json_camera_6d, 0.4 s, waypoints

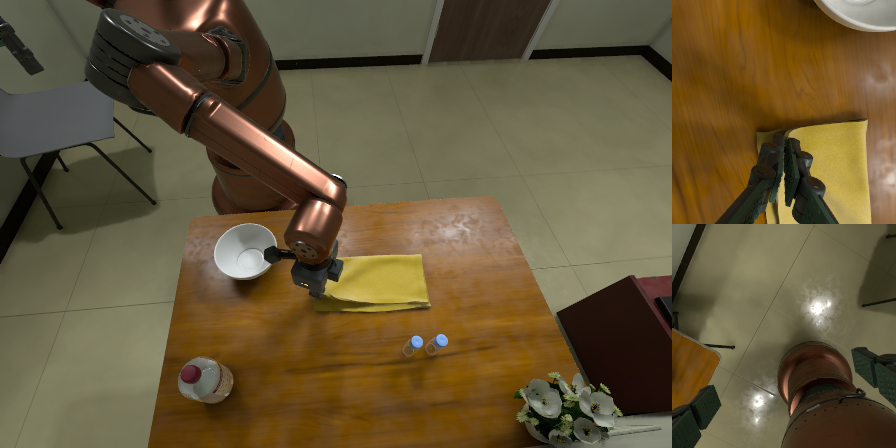R -619 -325 615, -1 55 84, -77 -54 34, 138. L -41 152 719, -2 53 85, 35 -79 50, 3. Camera 739, 1 -54 -84
{"right": {"position": [-0.619, -0.325, 0.615], "rotation": [-0.633, 0.644, -0.429, -0.774, -0.536, 0.338], "gripper": 0.138}, "left": {"position": [-0.041, 0.152, 0.719], "rotation": [-0.937, -0.305, 0.172, 0.350, -0.791, 0.502], "gripper": 0.003}}

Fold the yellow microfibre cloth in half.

{"right": {"position": [-0.620, -0.325, 0.615], "rotation": [-0.633, 0.644, -0.429, -0.774, -0.536, 0.338], "gripper": 0.138}, "left": {"position": [-0.045, 0.170, 0.728], "rotation": [-0.937, -0.304, 0.175, 0.350, -0.787, 0.508], "gripper": 0.000}}
